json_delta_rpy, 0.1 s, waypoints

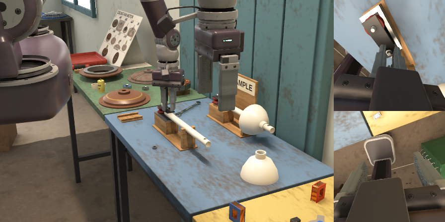R 397 -191 1134, 0 0 -100, 0 -100 0, 94. L 463 365 914, -1 -1 -100, 85 -53 0, 16. Camera 125 -855 1368, 25 90 -35, 96 -27 -2

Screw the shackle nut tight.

{"right": {"position": {"x": -0.2, "y": 0.1, "z": 0.1}, "rotation": {"roll": 0.0, "pitch": -0.1, "yaw": 0.0}}, "left": {"position": {"x": 0.6, "y": 0.8, "z": -0.1}, "rotation": {"roll": 0.1, "pitch": -0.2, "yaw": -0.3}, "grip": 0.13}}
